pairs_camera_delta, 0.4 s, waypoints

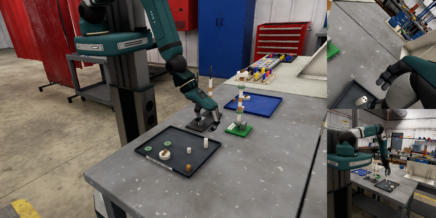R 152 57 748, 8 91 42, 73 24 -64, 32, tips 15 23 124, 21 70 125, 4 70 125. Base. Camera 473, -8 -91 -42

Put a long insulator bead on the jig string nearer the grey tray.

position x=+2 y=+16 z=+7 grip=-3 thumb thumb_x=+0 thumb_y=+3 thumb_z=-1 index index_x=+0 index_y=+0 index_z=+0 middle middle_x=+0 middle_y=-1 middle_z=-1 | base forward=+0 left=+0 turn_left=+0.0
